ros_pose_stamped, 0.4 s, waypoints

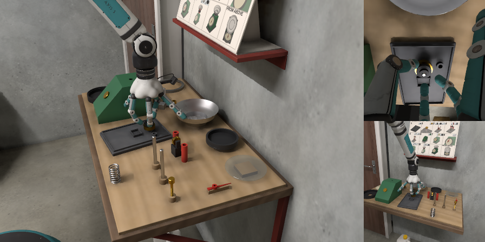R 622 -223 68, -2 -3 -100, -85 -53 3, 44, tips 0 -30 147, 113 -37 129, 18 24 147, -17 24 147, -113 -37 129. Base. Camera 205 -1087 604, 46 73 -50, 84 -54 -1
pose: {position: {x: 0.6221, y: -0.2231, z: 0.0684}, orientation: {x: 0.873, y: -0.487, z: -0.001, w: 0.019}}
gripper: {position: 0.0440}
thumb: {thumb_x: 0.0000, thumb_y: -0.0302, thumb_z: 0.1468}
index: {index_x: 0.1125, index_y: -0.0367, index_z: 0.1294}
middle: {middle_x: 0.0178, middle_y: 0.0242, middle_z: 0.1471}
ring: {ring_x: -0.0173, ring_y: 0.0242, ring_z: 0.1468}
little: {little_x: -0.1126, little_y: -0.0367, little_z: 0.1290}
base: {forward: 0.0000, left: 0.0000, turn_left: 0.000}

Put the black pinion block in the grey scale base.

pose: {position: {x: 0.6250, y: -0.2611, z: 0.0897}, orientation: {x: 0.835, y: -0.550, z: -0.003, w: 0.010}}
thumb: {thumb_x: 0.0000, thumb_y: -0.0298, thumb_z: 0.1468}
index: {index_x: 0.1131, index_y: -0.0371, index_z: 0.1288}
middle: {middle_x: 0.0180, middle_y: 0.0243, middle_z: 0.1471}
ring: {ring_x: -0.0178, ring_y: 0.0246, ring_z: 0.1468}
little: {little_x: -0.1129, little_y: -0.0366, little_z: 0.1289}
